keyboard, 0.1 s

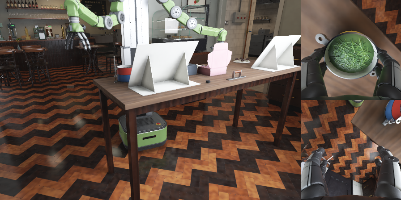R -466 107 1291, 0 100 0, 93 0 -38, 126, tips 18 -74 147, 18 74 147, -18 74 147, -18 -74 147. L 653 305 1893, 0 100 0, 40 0 92, 111, tips 19 64 148, 18 -63 147, -18 -63 147, -18 64 147. Base. Camera 1160, -1 34 94, 100 2 0

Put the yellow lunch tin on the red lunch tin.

R> d1 L> a3 r15 s5 e2 x15
